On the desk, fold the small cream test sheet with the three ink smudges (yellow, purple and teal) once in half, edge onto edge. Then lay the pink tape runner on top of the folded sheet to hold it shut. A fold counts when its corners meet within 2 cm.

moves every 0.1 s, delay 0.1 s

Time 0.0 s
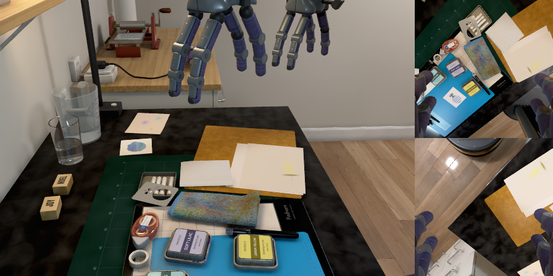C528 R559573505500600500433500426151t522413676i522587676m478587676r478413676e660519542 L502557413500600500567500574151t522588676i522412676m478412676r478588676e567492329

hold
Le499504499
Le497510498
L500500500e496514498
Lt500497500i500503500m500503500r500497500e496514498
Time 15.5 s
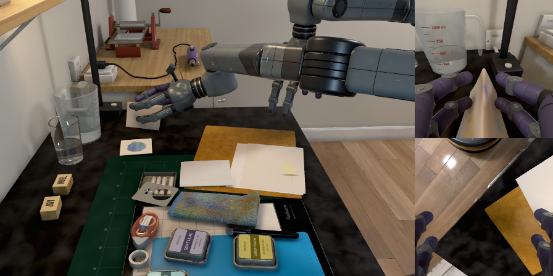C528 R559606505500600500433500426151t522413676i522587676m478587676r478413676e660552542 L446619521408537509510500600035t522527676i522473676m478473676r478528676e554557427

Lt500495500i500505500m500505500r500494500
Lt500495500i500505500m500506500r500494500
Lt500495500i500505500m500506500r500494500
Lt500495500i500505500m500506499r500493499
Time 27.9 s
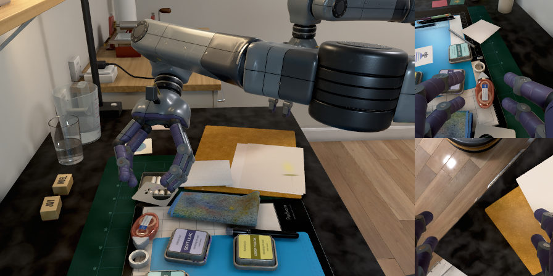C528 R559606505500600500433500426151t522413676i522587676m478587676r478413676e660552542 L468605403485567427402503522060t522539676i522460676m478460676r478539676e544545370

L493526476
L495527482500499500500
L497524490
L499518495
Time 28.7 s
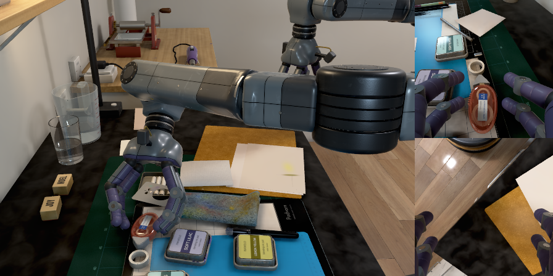C528 R559606505500600500433500426151t522413676i522587676m478587676r478413676e660552542 L466621393487567427402503520060t522539676i522460676m478460676r478539676e544551366

hold
hold
hold
hold
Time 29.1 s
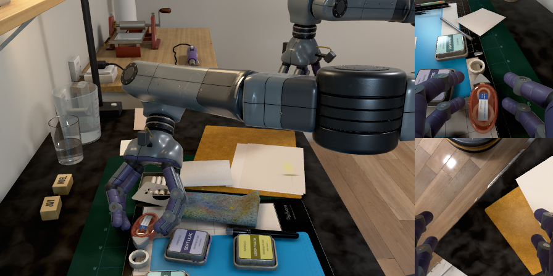C528 R559606505500600500433500426151t522413676i522587676m478587676r478413676e660552542 L466621393487567427402503520060t522539676i522460676m478461676r478539676e544551366

hold
Lt500498500i500502500m500501501r500498500
Lt500489500i500510500m500510500r500490500
Lt500487500i500512500m500512500r500488500
Lt500488500i500512500m500512500r500488500
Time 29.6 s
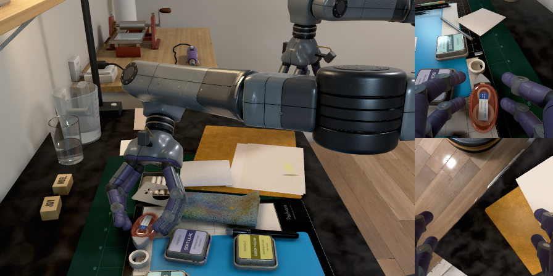C528 R559606505500600500433500426151t522413676i522587676m478587676r478413676e660552542 L466621394487567427402503520048t522533676i522465676m478463676r478534676e544551366

L499501500i500505500m500506500r500500499
Lt500499499m500502499r500498499
Lt500497499i500504499m500507498r500493498
Lt500494497i500510496m500513496r500487497
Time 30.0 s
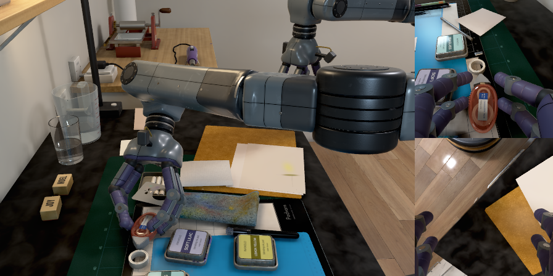C528 R559606505500600500433500426151t522413676i522587676m478587676r478413676e660552542 L466621394487567427402503520032t522525676i522473676m478467676r478532676e544551366

Lt500491497i500514495m500517495r500482495
hold
Li500505499
hold
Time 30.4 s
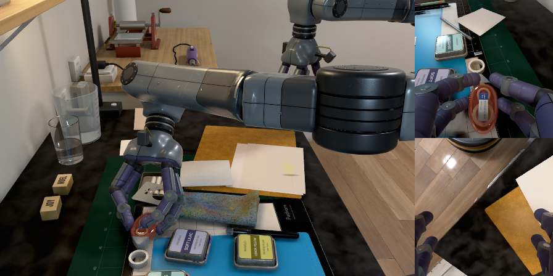C528 R559606505500600500433500426151t522413676i522587676m478587676r478413676e660552542 L466621394487567427402503520011t522516673i522486671m478469675r478530676e544551366

hold
L500500500
L500498500
L501496500
L501494500
L500492500r500484496
L500490500
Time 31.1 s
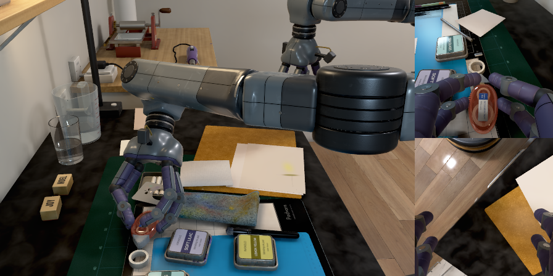C528 R559606505500600500433500426151t522413676i522587676m478587676r478413676e660552542 L466620394487567427402503520010t522516673i522487672m478469675r478530676e544551366

L500487500
L500484500
L501487500
Li500499500
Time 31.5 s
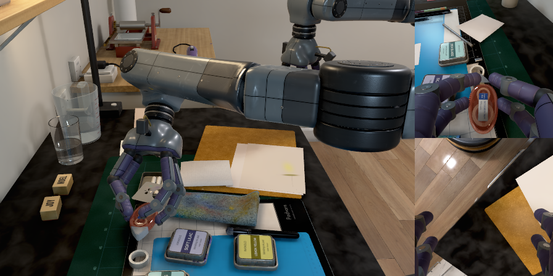C528 R559606505500600500433500426151t522413676i522587676m478587676r478413676e660552542 L466616394487567427402502520010t522516673i522487672m478469675r478530676e545549365

hold
hold
L500500500i500501500
Li500501500
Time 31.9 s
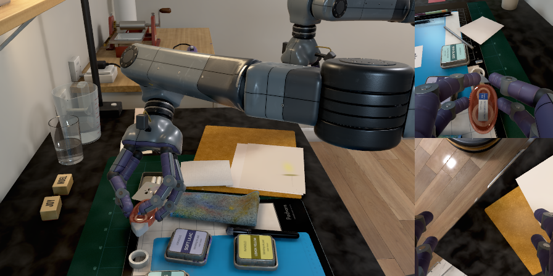C528 R559606505500600500433500426151t522413676i522587676m478587676r478413676e660552542 L466613394487567427402503520011t522516673i522486672m478469675r478530676e545549365

L501492506500503500500
L503481515500508500500
L505475527500514500500
L507475538500518500500i500499500
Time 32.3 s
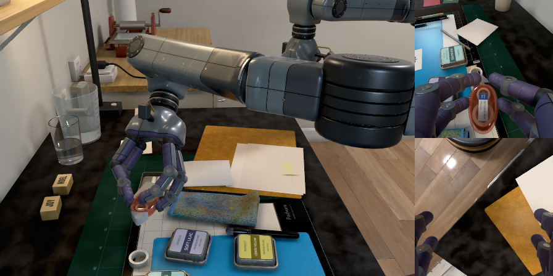C528 R558606505500600500433500426151t522413676i522587676m478587676r478413676e660552542 L466608398480567428404503528010t522516673i522487672m478469675r478530676e545547364

L509480547500519500500
L509486551500520500500t500501500m500515497e499489512
L509490552500520500500t500501500m500515496
L509492552500520500500t500499500i500501500
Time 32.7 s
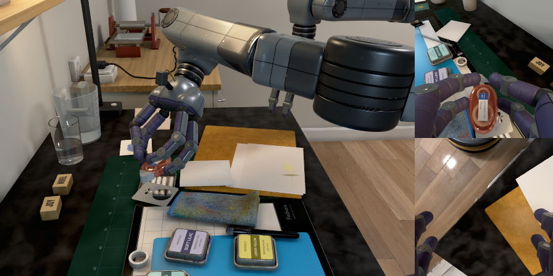C528 R559606505500600500433500426151t522413676i522587676m478587676r478413676e660552542 L469601417462567436415503553011t522516673i522486672m478469675r478530676e545543367

L509494553500519500500t500499500m500516496
L509497553500519500500
L510499553500519500500t500509503i500489504m500504500r500496500
L510500552501519500500m500508500r500494500
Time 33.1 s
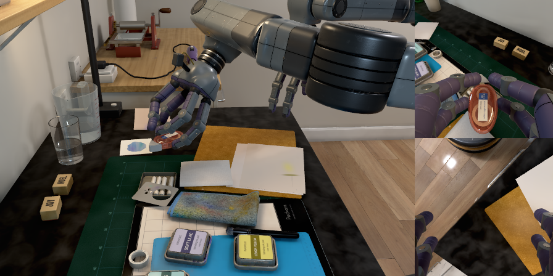C528 R559606505500600500433500426151t522413676i522587676m478587676r478413676e660552542 L472598441445566449434503575010t522515673i522487672m478469676r478530676e544541375

L509502552501519500500m500510500r500492500
L509504552501519500500m500512499r500491499
L509505552500519500500m500512499r500489499
L509506551500519500500m500513498r500487498e501498519
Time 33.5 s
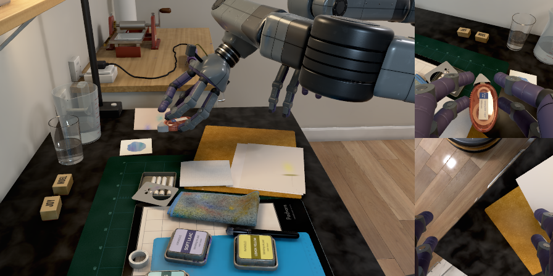C528 R559606505500600500433500426151t522413676i522587676m478587676r478413676e660552542 L476600468432567470462503592029t522524675i522476676m478469677r478531678e544540384

L509508549501519500500m500514497r500486497
L508509546501518500500m500515496r500485496
L506509538501515500500m500516495r500484495
L505509530501511500500m500517495r500483495
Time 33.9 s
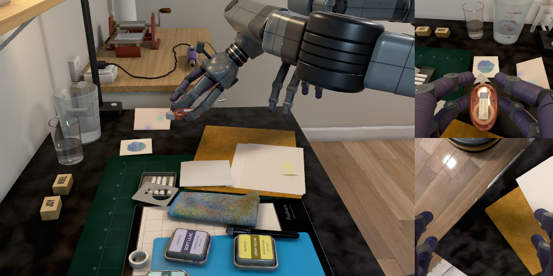C528 R559606505500600500433500426151t522413676i522587676m478587676r478413676e660552542 L480603490426567489488503599029t522524676i522476676m478470678r478531678e544540393

L503506517501507500500m500518494r500482494
L501501506m500519494r500481494
Lm500520493r500479493
Lm500521493r500478493
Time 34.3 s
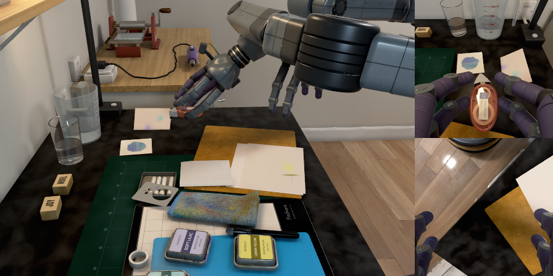C528 R559606505500600500433500426151t522413676i522587676m478587676r478413676e660552542 L481605497426567496497503600029t522524676i522476676m478470678r478531677e544542396

hold
L500500500m500523492r500477492
L495499504r500476492
L488498511m500524491r500475491
L481498519m500525491r500474491
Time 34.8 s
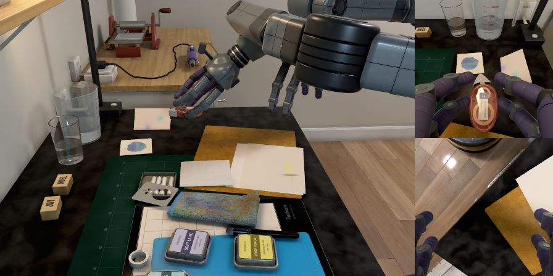C528 R559606505500600500433500426151t522413676i522587676m478587676r478413676e660552542 L480605497426567496497502600029t522524676i522476676m478470677r478530677e545542396

L476498524m500526490r500473490
L471497527m500527490r500472490
L467497528m500528490r500471489
L467499527m500529490r500470489
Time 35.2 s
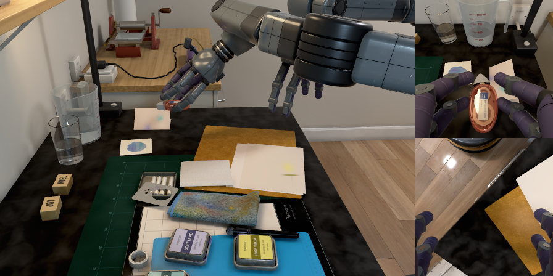C528 R559606505500600500433500426151t522413676i522587676m478587676r478413676e660552542 L469604507426567495496503600029t522524676i522476676m478470677r478530677e547544409

L469502523m500530489e516515538
L473507518m500531489r500469488e516519535
L480516512m500532489r500468488e515518528
L487521507m500533488r500467487
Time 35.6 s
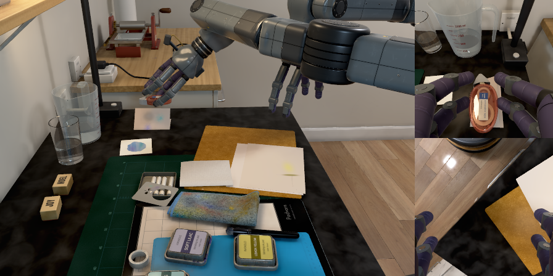C528 R559606505500600500433500426151t522413676i522587676m478587676r478413676e660552542 L457605517426568495496503600029t522524676i522476676m478470677r478530677e555550427

L494518505m500534488r500466487
L498513506m500535487r500465486
L500512506m500536487
L500513506m500537486r500464485
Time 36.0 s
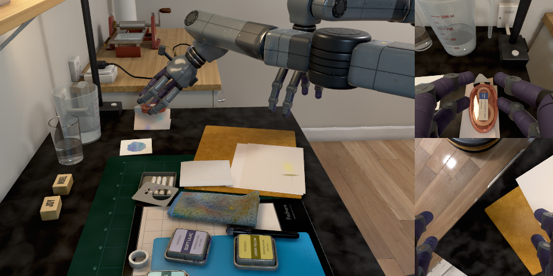C528 R559606505500600500433500426151t522413676i522587676m478587676r478413676e660552542 L452613520426567496496502600029t522524676i522476676m478470677r478530677e560555435

L500513506r500463485
L500512505m500538485r500462484
L500509502m500539485
L500505501t500507501i500492501m500533487r500468486
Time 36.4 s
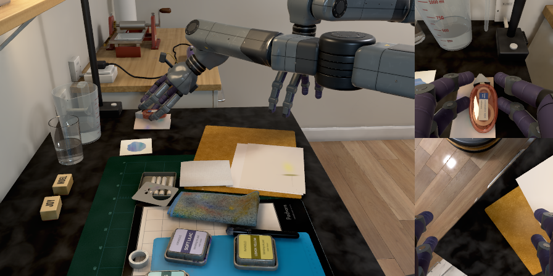C528 R559606505500600500433500426151t522413676i522587676m478587676r478413676e660552542 L452619523426567496497502600029t522524676i522476676m478470677r478530677e566559442

L500502500t500516500i500484500m500524489r500477488
Lt500520500i500480500m500516492r500484491
Lm500513493r500487492
Lm500510494r500489494
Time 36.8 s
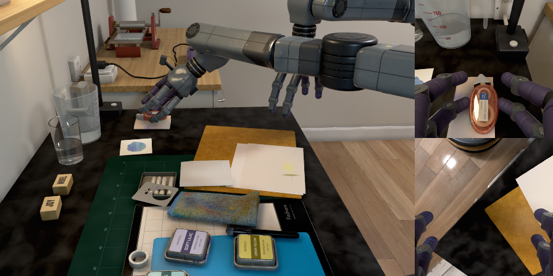C528 R559606505500600500433500426151t522413676i522587676m478587676r478413676e660552542 L452621523426567496497502600057t522539676i522462676m478470675r478530674e567559444

Lm500508496r500492496
Lm500505497r500495498
Lm500503499r500498500
Lm500500501r500501501
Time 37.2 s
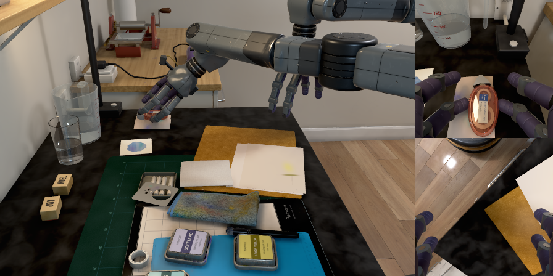C528 R559606505500600500433500426151t522413676i522587676m478587676r478413676e660552542 L452621523426567496497502600071t522545676i522455676m478469672r478531672e567559444

Lm500497501r500503502
Lm500495502r500505502
Lm500493502r500507502
Lm500490502r500510502
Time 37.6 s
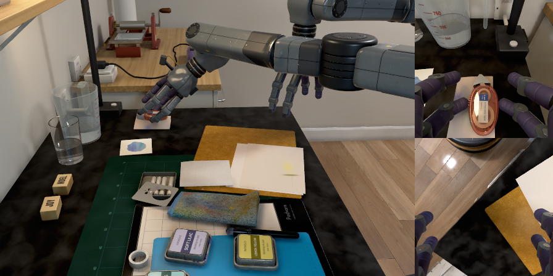C528 R559606505500600500433500426151t522413676i522587676m478587676r478413676e660552542 L452621523426567496497502600072t522545676i522455676m478466674r478534674e567559444

Lm500491501r500509501
Lr500507501
hold
hold
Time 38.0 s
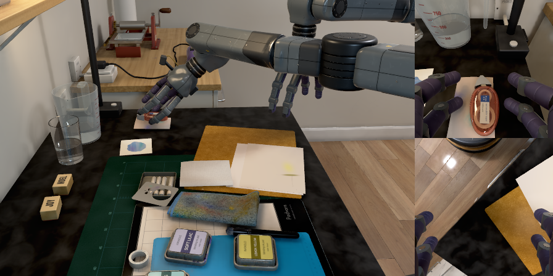C528 R559606505500600500433500426151t522413676i522587676m478587676r478413676e660552542 L452621523426567496497502600072t522546676i522455676m478456675r478544675e567559444

hold
L501489500
L503476499
L509465498
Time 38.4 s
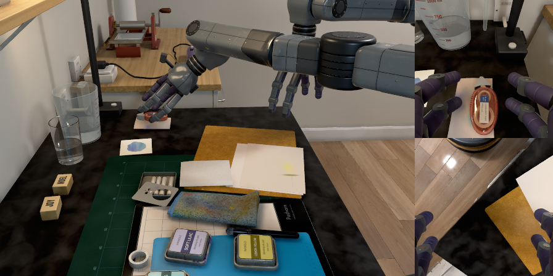C528 R559606505500600500433500426151t522413676i522587676m478587676r478413676e660552542 L452617523426567496497502600072t522546676i522455676m478455675r478546676e566558442

L517462496
L526464495
L532470494
L530479494
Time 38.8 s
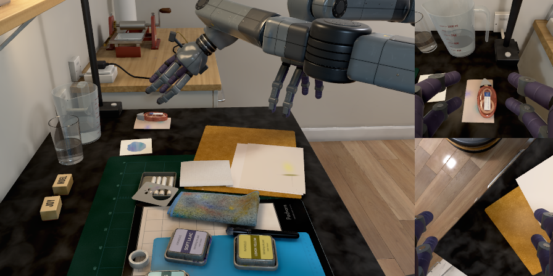C528 R559606505500600500433500426151t522413676i522587676m478587676r478413676e660552542 L461602521425566497497502600072t522546676i522455676m478455675r478546676e556550429

L524487495
L514495498
hold
L500500500
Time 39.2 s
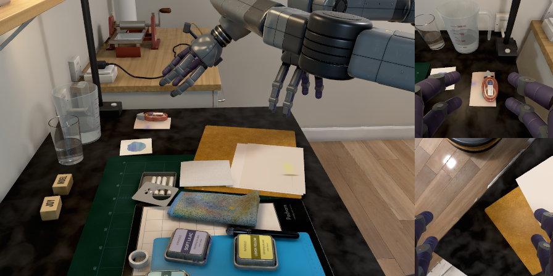C528 R559606505500600500433500426151t522413676i522587676m478587676r478413676e660552542 L470597519426567496497502600072t522546676i522455676m478455675r478546676e552545421

hold
hold
hold
hold
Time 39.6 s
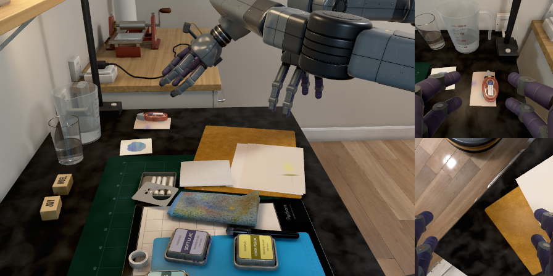C528 R559606505500600500433500426151t522413676i522587676m478587676r478413676e660552542 L470597519426567496497502600072t522546676i522455676m478455675r478546676e552545421

hold
hold
hold
hold
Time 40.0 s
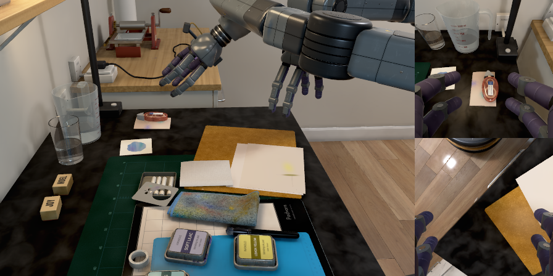C528 R559606505500600500433500426151t522413676i522587676m478587676r478413676e660552542 L470597519426567496497502600072t522546676i522455676m478455675r478546676e552545421

done
